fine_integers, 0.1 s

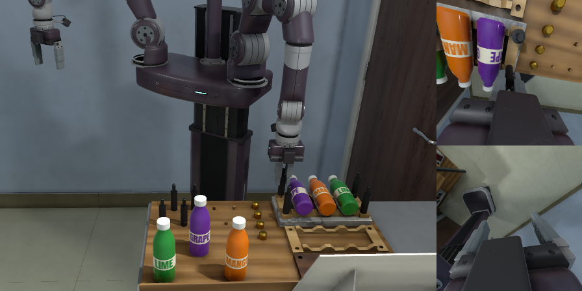R 213 -512 317, 0 0 -100, 0 -100 0, 94. L 204 383 106, 0 0 -100, 52 -85 0, 19. Base. Camera 1273 692 752, -80 -40 -44, -46 89 4
21310,-51232,31686,-31405,1,16,9400,20396,38263,10572,30251,8468,-73,1853,0,0,0

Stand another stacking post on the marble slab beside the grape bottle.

21295,-51244,31676,-31407,1,11,9400,20392,38257,10004,30244,8462,-5,0,-5,-2,-3
